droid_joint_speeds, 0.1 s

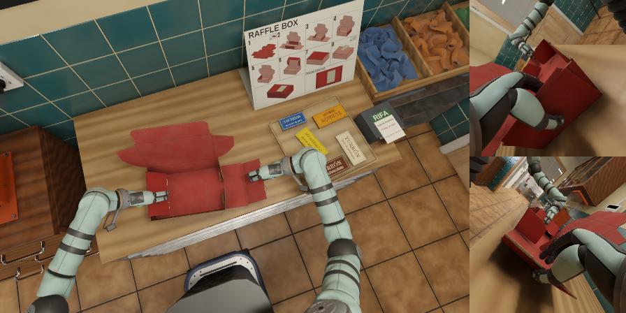R joints 16 35 3 87 126 -100 -43, 437 -255 49, 10 44 -89, 19 87 45, 20, tips 13 19 105, 18 50 106, 4 52 105. L joints 46 38 -44 81 119 -73 -53, 487 84 42, 11 -23 -97, 15 97 -21, 47, tips 13 -15 104, 18 -75 105, 4 -75 106. Torso joints 309. Base. Camera 256 -112 1010, 28 -10 -95, -33 -94 1

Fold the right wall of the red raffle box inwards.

[0.17, 0.20, -0.30, 0.46, -0.44, 0.11, 0.62, 0.81, 0.000, 0.000, 0.000, 0.000, -0.017, 0.001, 0.000, -0.020, 0.000, 0.00, 0.00, 0.00, 0.00, 0.00, 0.00, 0.00, 0.59, 0.000, 0.000, 0.000, 0.000, 0.000, 0.000, 0.000, 0.000, 0.000, 0.000, 0.000, 0.000, 0.00]
